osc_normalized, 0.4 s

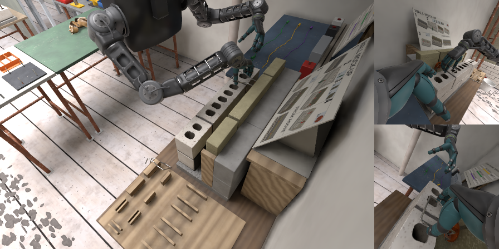R 440 185 991, 9 5 -99, -13 99 4, 72, tips 15 6 124, 21 94 126, 4 91 126, -12 88 122. L 323 370 1040, -13 -70 -70, -96 27 -9, 96, tips 15 12 123, 21 -106 124, 4 -106 125, -13 -107 122. Base. Camera 905 -542 1672, -50 39 -78, 67 74 -6

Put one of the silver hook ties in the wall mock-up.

[-0.002, 0.001, -0.061, -0.001, 0.033, 0.001, -0.20, 0.000, 0.000, 0.000, 0.000, 0.000, 0.000, 0.000, 0.000, 0.000, 0.000, 0.000, 0.000, 0.000, 0.000, 0.000, 0.000, 0.000, 0.000, -1.00, 0.000, 0.000, 0.000, 0.000, 0.000, 0.000, 0.000, 0.000, 0.000, 0.000, 0.000, 0.000, 0.000, 0.000, 0.000]
